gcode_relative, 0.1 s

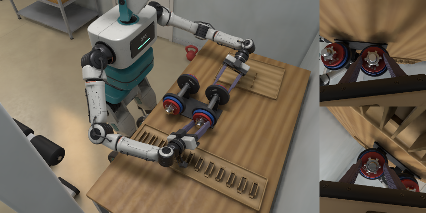R 538 -153 84, 13 97 -23, -86 -1 -50, 70. L 535 107 88, -14 -85 -51, 97 0 -26, 70. Base. Camera 737 -810 988, -35 55 -76, 86 52 -1

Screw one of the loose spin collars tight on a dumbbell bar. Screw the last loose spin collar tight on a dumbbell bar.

T1 G91 G1 X0.0 Y-0.2 Z0.4
T2 G91 G1 X0.0 Y0.0 Z0.0 A-0.1 B0.1 C0.0 S70.5
